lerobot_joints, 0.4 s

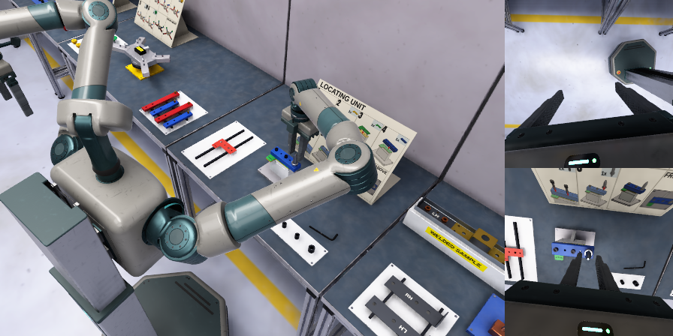R joints 119 38 -111 101 -69 83 69, 598 -214 166, 0 1 -100, -20 -98 -1, 34. L joints 128 20 49 122 47 90 25, 78 571 316, 0 0 -100, 0 -100 0, 128. Torso joints 629. Base. Camera -199 -664 1069, 53 43 -73, 63 -78 0
{"right_j1.pos": 118.8, "right_j2.pos": 38.5, "right_j3.pos": -111.1, "right_j4.pos": 101.1, "right_j5.pos": -68.6, "right_j6.pos": 83.4, "right_j7.pos": 69.1, "right_grip.pos": 26, "left_j1.pos": 128.0, "left_j2.pos": 19.6, "left_j3.pos": 48.7, "left_j4.pos": 121.8, "left_j5.pos": 46.7, "left_j6.pos": 90.3, "left_j7.pos": 25.1, "left_grip.pos": 100, "t1.pos": 629.2, "forward.pos": 0.0, "left.pos": 0.0, "turn_left.pos": 0.0}

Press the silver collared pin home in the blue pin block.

{"right_j1.pos": 125.7, "right_j2.pos": 46.4, "right_j3.pos": -109.2, "right_j4.pos": 106.9, "right_j5.pos": -65.0, "right_j6.pos": 90.1, "right_j7.pos": 68.3, "right_grip.pos": 26, "left_j1.pos": 128.0, "left_j2.pos": 19.6, "left_j3.pos": 48.7, "left_j4.pos": 121.8, "left_j5.pos": 46.7, "left_j6.pos": 90.4, "left_j7.pos": 25.2, "left_grip.pos": 100, "t1.pos": 628.9, "forward.pos": 0.0, "left.pos": 0.0, "turn_left.pos": 0.0}
